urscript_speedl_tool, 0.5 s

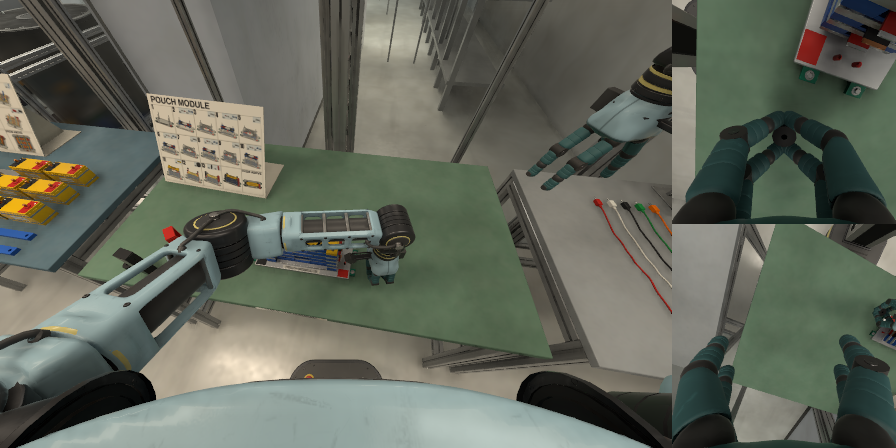R 438 283 322, 0 100 0, -97 0 -25, 112, tips 19 -66 131, 19 66 131, -19 66 131, -19 -66 131. L 109 572 242, 0 100 0, -13 0 99, 0, tips 19 5 131, 19 -5 132, -19 -5 131, -19 6 131. Base. Head 0 54. Camera 622, 0 81 58, 100 0 0

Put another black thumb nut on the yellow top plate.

speedl(in_tool([0.000, 0.000, 0.000, 0.00, 0.00, 0.00]), a=5) # right
rq_move(0) # right
set_thumb([0.000, 0.000, 0.000]) # right
set_index([0.000, 0.000, 0.000]) # right
set_middle([0.000, 0.000, 0.000]) # right
set_ring([0.000, 0.000, 0.000]) # right
speedl(in_tool([0.071, 0.026, -0.116, 0.00, 0.00, 0.00]), a=5) # left
rq_move(255) # left
set_thumb([0.000, 0.000, 0.000]) # left
set_index([0.000, 0.000, 0.000]) # left
set_middle([0.000, 0.000, 0.000]) # left
set_ring([0.000, 0.000, 0.000]) # left
set_base([0.000, 0.000, 0.000])
set_head([0.00, 0.00])
